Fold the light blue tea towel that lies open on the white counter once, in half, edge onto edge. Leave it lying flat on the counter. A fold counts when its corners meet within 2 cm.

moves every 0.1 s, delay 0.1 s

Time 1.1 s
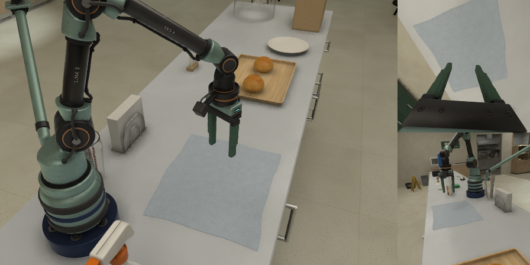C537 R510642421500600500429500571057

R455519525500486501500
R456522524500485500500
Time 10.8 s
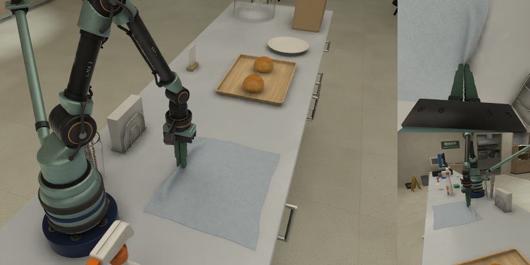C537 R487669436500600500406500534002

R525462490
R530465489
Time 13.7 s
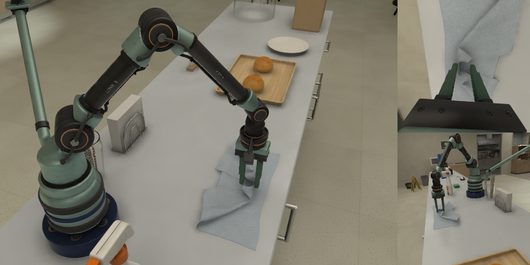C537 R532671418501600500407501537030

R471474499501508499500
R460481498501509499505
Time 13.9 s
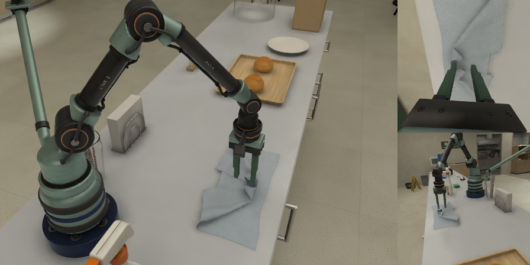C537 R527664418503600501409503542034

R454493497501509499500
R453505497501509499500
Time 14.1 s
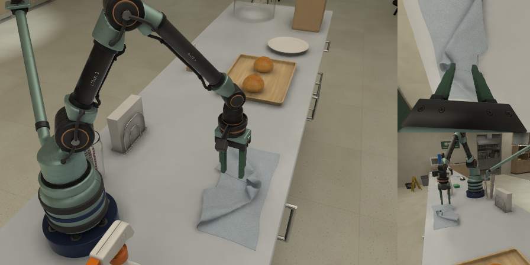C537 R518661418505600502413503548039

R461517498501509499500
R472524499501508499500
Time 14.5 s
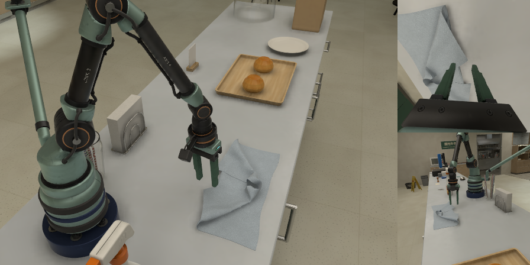C537 R503669417507600503419504559039

R498507501
R500502500500501500500
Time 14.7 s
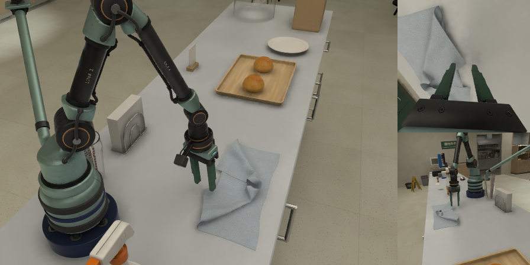C537 R502671417509600503421505561039

R500500500
hold
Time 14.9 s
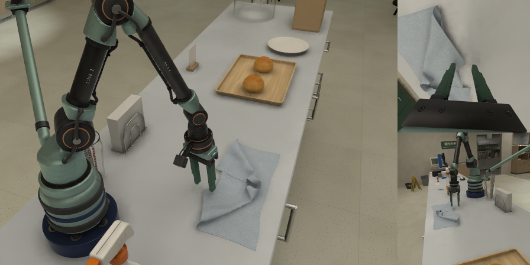C537 R502671417509600503421505562039

R500500500
R501501499
R502503498
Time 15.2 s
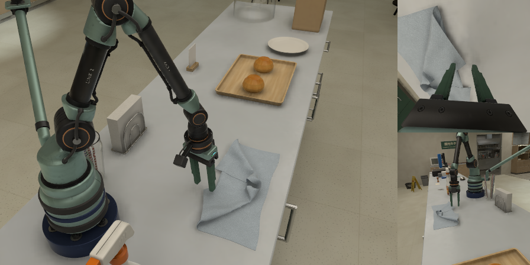C537 R502671417509600503421505562039

R501505498
R501505499
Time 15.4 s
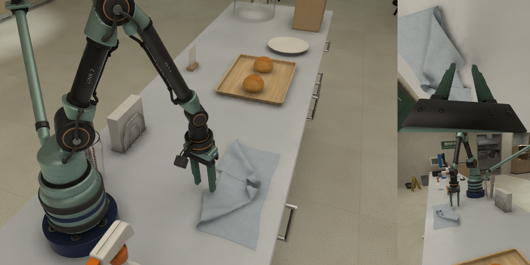C537 R502672416508600503421505561039

R501505500
R500505500
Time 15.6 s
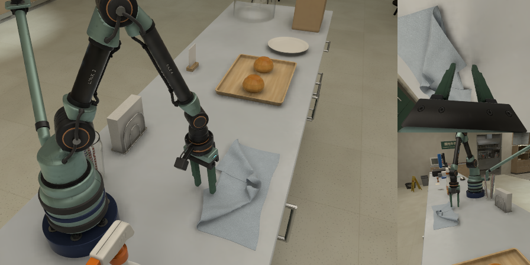C537 R503673416509600503421505561039

R500505500
R500505500
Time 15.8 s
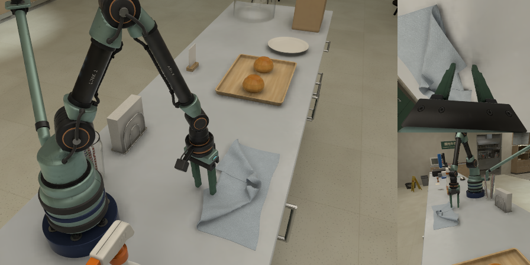C537 R503674416508600503421505561039

R500506500
R500506499
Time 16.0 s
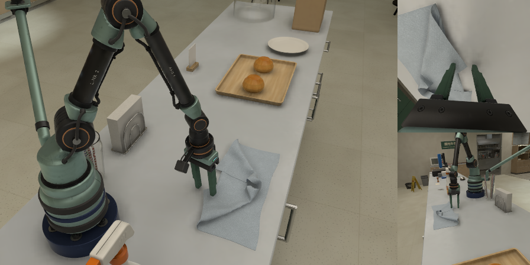C537 R503675416509600503421505562039

R500500500
hold
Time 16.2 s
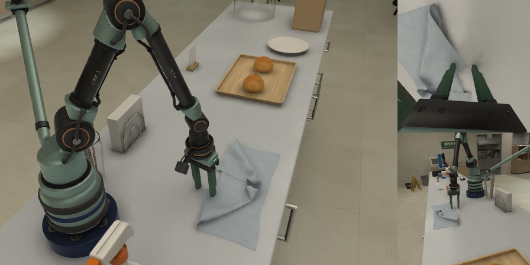C537 R503676416508600503421505561039

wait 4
R501501498
R502502497500500500492
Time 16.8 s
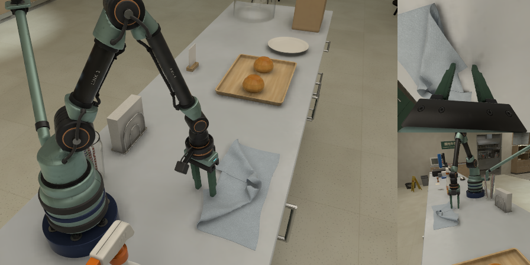C537 R503676416509600503421505562039

R503502496
R505502495500500499483
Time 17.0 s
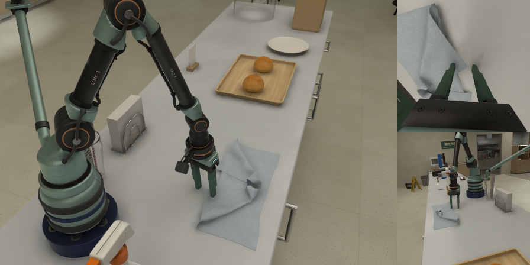C537 R503676416508600503421505562035

R506502495
R506502494500500499490
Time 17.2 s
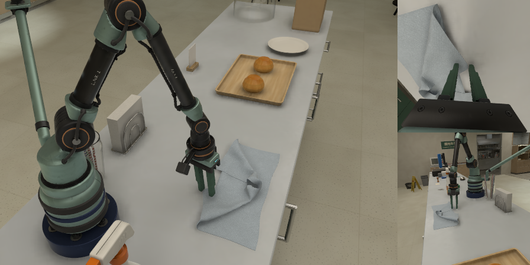C537 R504676415509600503422505562023

R506502494
R505501495500499500492
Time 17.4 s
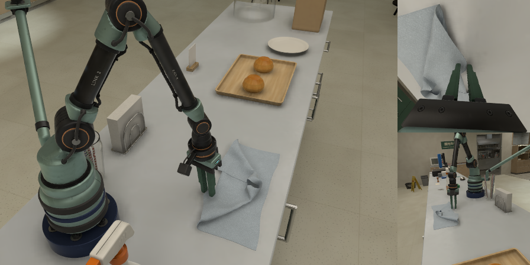C537 R505676415509600503422505562014

R505501495
R504502496500500500495
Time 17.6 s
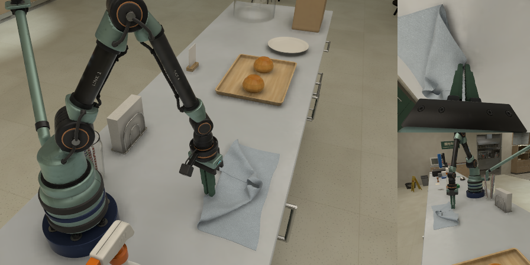C537 R506676414509600503421505561004

hold
R500500499
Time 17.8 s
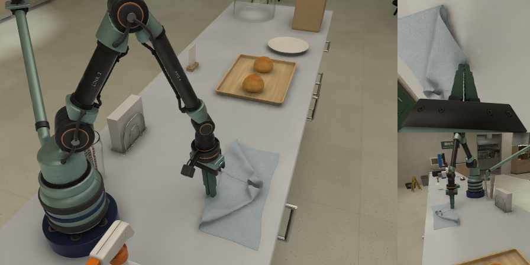C537 R506676413509600503421505562002

R500494499
R501486499
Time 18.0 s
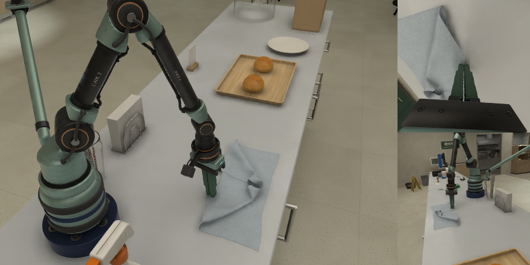C537 R506676413509600503421505562002

R504478498
R507476498500500500500
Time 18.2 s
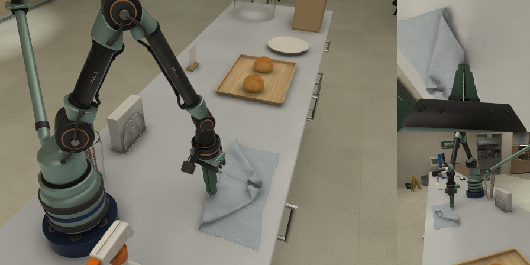C537 R507672413509600503421505561002

R505484498
R502495499
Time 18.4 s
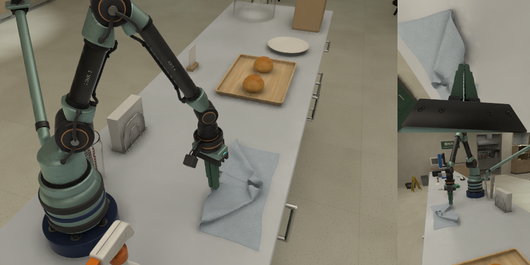C537 R508667412509600503421505561002

hold
hold
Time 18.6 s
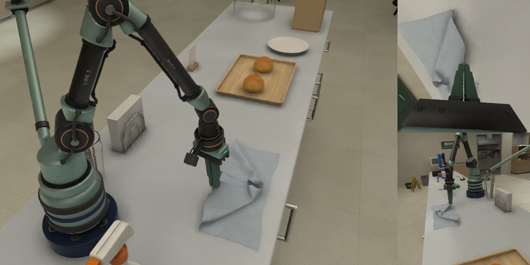C537 R509666412509600503421505561002

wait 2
R502494498500503501500
R506487495500506502500
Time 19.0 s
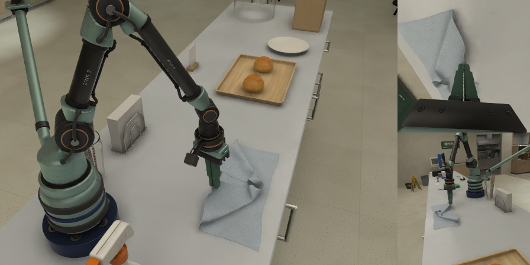C537 R509667412509600503421505561002

R513482488500508502500
R519480478499510503500
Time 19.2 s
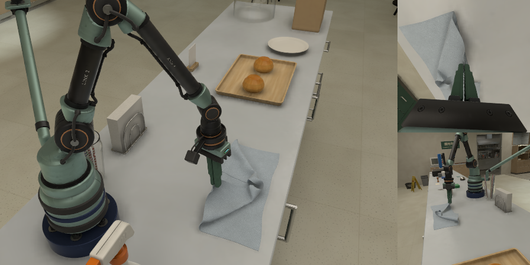C537 R510664411508600502424504565002

R525484469499511503500
R528491463500511502500
